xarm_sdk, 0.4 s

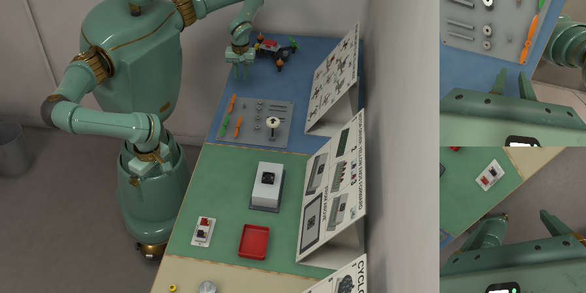R 539 -435 1067, 0 0 -100, 0 -100 0, 110. L 350 250 969, 0 1 -100, -90 -44 0, 26. Base. Camera 1234 -983 2006, -46 56 -68, 80 60 -4
right.set_servo_cartesian([539.0, -434.6, 1066.7, 180.0, 0.0, 0.0])
right.set_gripper_position(850)
left.set_servo_cartesian([349.5, 250.4, 969.2, -179.9, 0.6, -63.7])
left.set_gripper_position(203)
base.move(0.0, 0.0, 0.0)

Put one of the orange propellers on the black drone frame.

right.set_servo_cartesian([539.2, -434.8, 1066.5, 180.0, 0.0, 0.0])
left.set_servo_cartesian([349.7, 188.5, 930.0, -179.9, 0.0, -65.4])
base.move(0.2, -0.1, 0.0)
